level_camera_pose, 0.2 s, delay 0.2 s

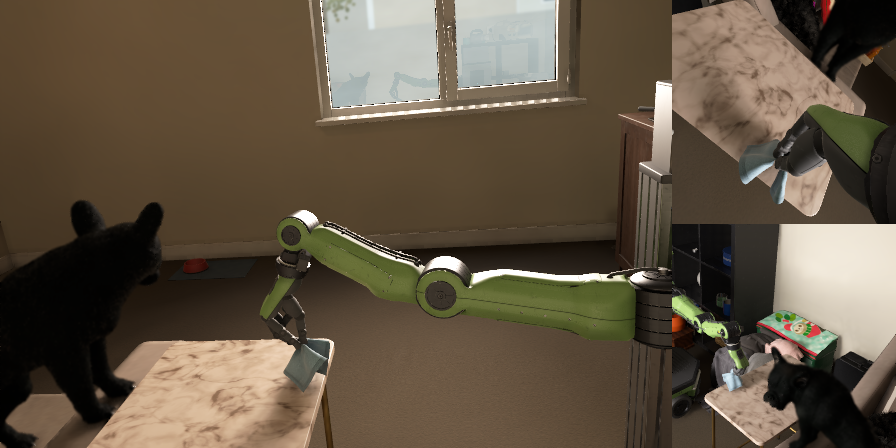R -130 535 1002, 36 93 -1, -93 36 1, 0, tips 14 37 125, 23 49 125, 6 49 126, -10 44 55. Camera 1221, -3 29 96, 99 10 0
R468634500536593499407536501000t500500500i500500500m500500500r500500500

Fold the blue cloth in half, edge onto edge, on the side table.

R475634499550587495414550509000t502516494i498493497m499492496r500499500
